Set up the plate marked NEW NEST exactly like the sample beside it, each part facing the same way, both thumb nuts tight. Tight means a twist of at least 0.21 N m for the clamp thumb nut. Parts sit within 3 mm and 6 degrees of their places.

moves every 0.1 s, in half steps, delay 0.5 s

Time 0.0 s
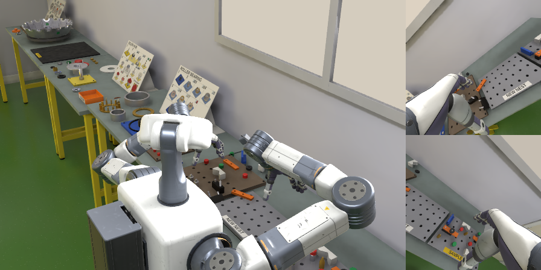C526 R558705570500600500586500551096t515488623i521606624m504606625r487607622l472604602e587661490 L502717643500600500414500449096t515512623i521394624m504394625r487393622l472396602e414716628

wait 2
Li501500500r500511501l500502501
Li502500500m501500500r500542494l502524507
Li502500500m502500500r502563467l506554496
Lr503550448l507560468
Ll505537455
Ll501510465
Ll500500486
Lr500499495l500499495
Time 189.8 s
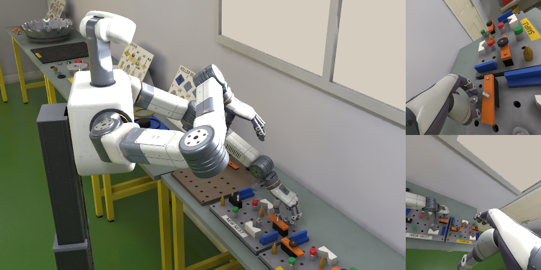C526 R528666588500600500599500517096t515488623i521606624m504606625r487607622l472604602e499633501 L575773626505600498413505549030t515476624i524430625m506430625r490460566l479461560e490690680

L452474611500468502500e454484607
L452486617500468502500e446492599
L452496617500468502500
L454498615500470502500
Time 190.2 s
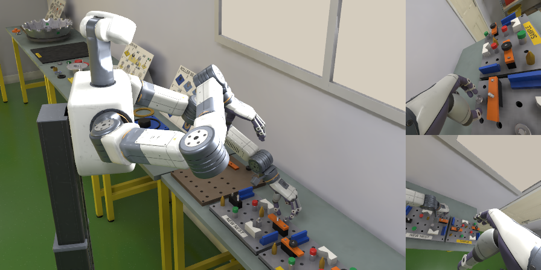C526 R528666588500600500599500517096t515488623i521606624m504606625r487607622l472604602e499633501 L573765630505600498410505544035t515478624i524429625m506428625r490460566l479461560e489684692

L452500615500470502500
L454500617500470502500
L452500619500468502500e435490565
L452500619500468500500e437484559
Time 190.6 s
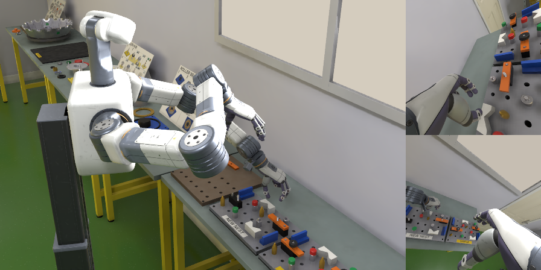C526 R528666588500600500599500517096t515488623i521606624m504606625r487607622l472604602e499633501 L564760651505600499403505524035t515479624i524429625m506428625r490460566l479461560e479682712

L452500617500468500500
L452502617500470502500
L454500617500470502500
L454498619500468502500
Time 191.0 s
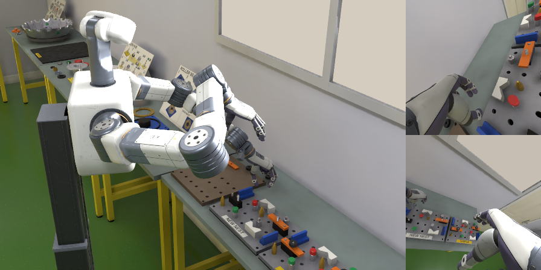C526 R528666588500600500599500517096t515488623i521606624m504606625r487607622l472604602e499633501 L555760674504600499400504504035t515479624i524429625m506428625r490460566l479461560e466682725

L452500617500468502500e443478535
L454500617500468502500
L452506617500470500500
L454514615500470500500
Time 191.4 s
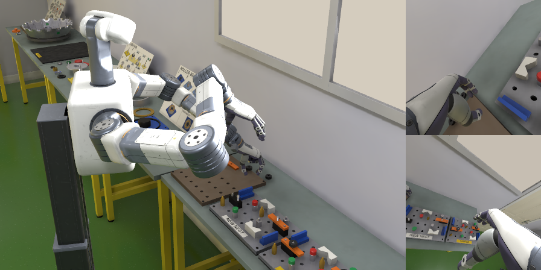C526 R528666588500600500599500517096t515488623i521606624m504606625r487607622l472604602e499633501 L546760696504600500401504483035t515479624i524429625m506428625r490460566l479461560e454679735

L458526603500472502500
L468536581500476502500
L483538550500482500500
L492532524
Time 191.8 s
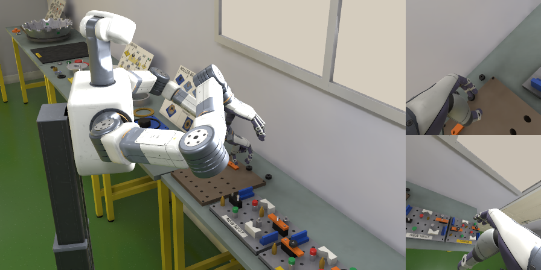C526 R528666588500600500599500517096t515488623i521606624m504606625r487607622l472604602e499633501 L537759719503600500407503463035t515479624i524429625m506428625r490460566l479461560e443675741

L500520506502496500500
L500512500
hold
hold
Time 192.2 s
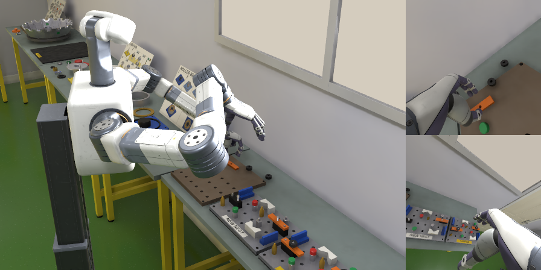C526 R527666588500600500599500517096t515488623i521606624m504606625r487607622l472604602e499633501 L529765737502600500415502447035t515479624i524429625m506428625r490460566l479461560e437676743

hold
L500502496
L500506494e506496500
L498510494
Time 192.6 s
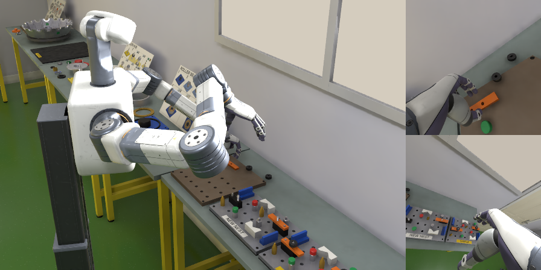C526 R528666588500600500599500517096t515488623i521606624m504606625r487607622l472604602e499633501 L529768739502600501417502445035t515479624i524429625m506428625r490460566l479461560e438677742

L500512498i500499500
L500522498t501494500i500502500m500502500r500500499l500500499
L500530500t500498500r499500500l500501500
L500530500t501493499i499503500m500504499r500500499l500500499
L500520500t500497500i500503500m500504500r500500501l500500501
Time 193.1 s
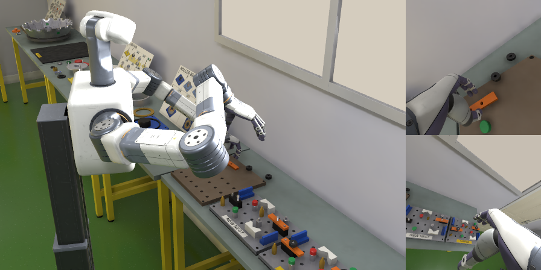C526 R528666588500600500599500517096t515488623i521606624m504606625r487607622l472604602e499633501 L529769738502600501417502445035t515479624i524429625m506428625r490460566l479461560e438677742

L502512500i500503501m500504501
Lt499499501i500503501m500504501
Lt500498501i500505500m500505500
Lt500497501i500507500m500506500l500500499
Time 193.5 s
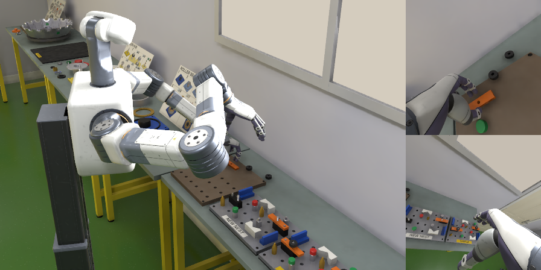C526 R528666588500600500599500517096t515488623i521606624m504606625r487607622l472604602e499633501 L528774738502600501417502445030t515475624i524430625m506430625r490460566l479461559e440680741

Lt500496500i500506500m500501500
Lt500498499i500502499m500502499
Lt501486496i499506498m499506497r500500498l501500499
Lt503475491i498511496m499512495r500500497l501500497
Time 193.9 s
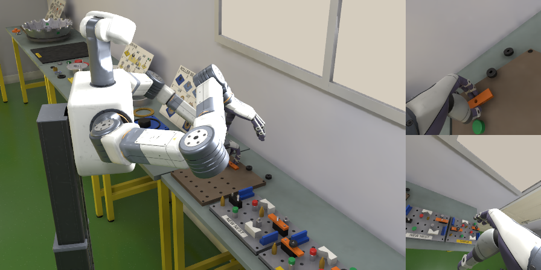C526 R527666588500600500599500517096t515488623i521606624m504606625r487607622l472604602e499633501 L529775738502600501417502445023t515472624i523434626m506435626r490460566l479461560e441680740

Lt504468487i498515494m499515493r500500497
Lr500500497l501500497
Lr500500497l501500498
L500498502r500500497l501500498
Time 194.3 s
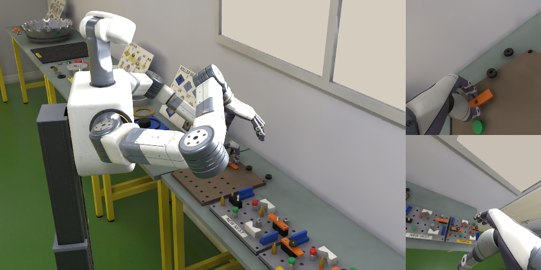C526 R527666588500600500599500517096t515488623i521606624m504606625r487607622l472604602e499633501 L529775738502600501417502445019t515471624i524438626m506438625r490460566l479461559e441680740

L500488500r500500497l500500498
L500472490
L503452468500502500500r500499497l500499498
L501444440
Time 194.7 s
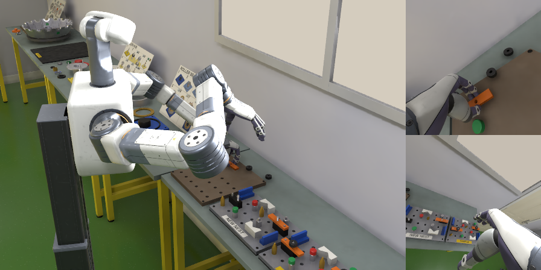C526 R527666588500600500599500517096t515488623i521606624m504606625r487607622l472604602e499633501 L529775738502600501417502445016t515469624i524439625m506438625r490460562l479461556e441680740

L504448408500502500500
L504458386i497515494r499499498l500499499e522500492
L506468378500502500500e534508485
L506474376e542514479
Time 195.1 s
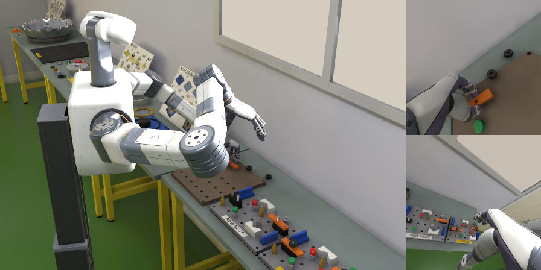C526 R528666588500600500599500517096t515488623i521606624m504606625r487607622l472604602e499633501 L529771736502600501417502445016t515469624i524438625m506438625r490460559l479461553e439679741

L504476376498504500500r500498499l500499499
L504476374
L504476376
L504476374500502502500e563526455
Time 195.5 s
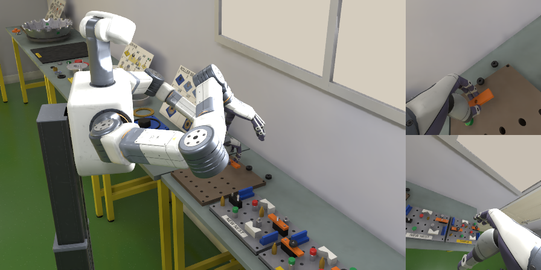C526 R528666588500600500599500517096t515488623i521606624m504606625r487607622l472604602e499633501 L529763716502600501416503446016t515469624i524439625m506438625r490459557l479459552e443678740

L504476376e567524449
L504478374e569524441
L504482372500502500500e567530431
L504494386500504500500e557530433
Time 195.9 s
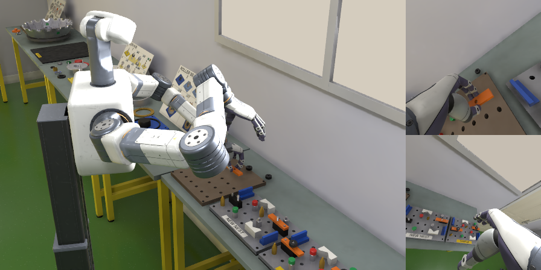C526 R528666588500600500599500517096t515488623i521606624m504606625r487607622l472604602e499633501 L530759696503600500415502447016t515469624i524438625m506438625r490457556l478458551e449681737

L504510406e545530439
L501522440e527524455
L501524470e513516474
L500518494
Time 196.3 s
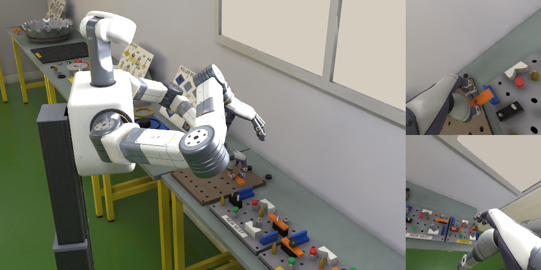C526 R528666588500600500599500517096t515488623i521606624m504606625r487607622l472604602e499633501 L531754669502600501415502448016t515469624i524439625m506438625r490457556l478458551e464688724

L500512500
hold
hold
hold
